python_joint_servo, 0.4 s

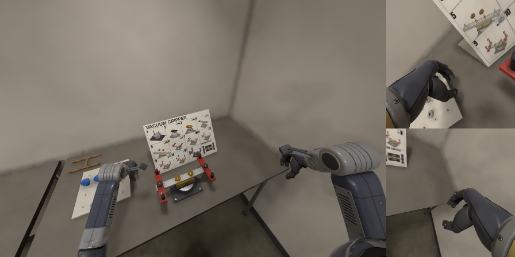R joints 82 51 -54 123 42 -105 27, 393 -391 248, 0 0 -100, 92 -39 0, 44, tips 15 18 124, 24 76 125, 6 76 125, -10 40 66, -22 39 59. L joints 42 20 -39 96 5 -74 12, 528 280 62, 2 1 -100, -98 -20 -2, 26, tips 15 -26 125, 24 -67 125, 6 -68 125, -10 -40 66, -22 -39 60. Torso joints 659. Base. Camera 119 -7 684, 79 -5 -61, -7 -100 0
right.servo_j([1.431, 0.891, -0.934, 2.145, 0.740, -1.839, 0.476])
right.gripper.move(0.044)
right.move_thumb(0.015, 0.018, 0.124)
right.move_index(0.024, 0.076, 0.125)
right.move_middle(0.006, 0.076, 0.125)
right.move_ring(-0.010, 0.040, 0.066)
right.move_little(-0.022, 0.039, 0.059)
left.servo_j([0.730, 0.341, -0.679, 1.676, 0.092, -1.285, 0.203])
left.gripper.move(0.026)
left.move_thumb(0.015, -0.026, 0.125)
left.move_index(0.024, -0.067, 0.125)
left.move_middle(0.006, -0.068, 0.125)
left.move_ring(-0.010, -0.040, 0.066)
left.move_little(-0.022, -0.039, 0.060)
torso.move(0.659)
base.move(0.000, 0.000, 0.000)

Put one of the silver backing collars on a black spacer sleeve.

right.servo_j([1.432, 0.890, -0.934, 2.146, 0.740, -1.839, 0.475])
right.move_middle(0.006, 0.077, 0.125)
right.move_little(-0.021, 0.039, 0.059)
left.servo_j([0.732, 0.601, -0.594, 1.406, 0.312, -1.246, 0.052])
left.move_ring(-0.010, -0.040, 0.065)
